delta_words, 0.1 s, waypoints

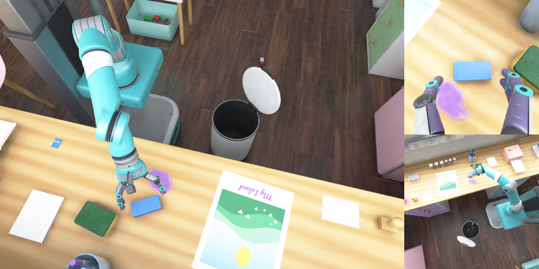R -165 706 175, 16 86 -48, -95 0 -32, 97, tips 0 -56 123, 10 56 123, -10 56 123. Camera 1516, 0 89 46, 100 0 0

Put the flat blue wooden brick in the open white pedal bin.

R right 4 down 31 near 12 ccw 1 close 8t500506501i500495501m500495501
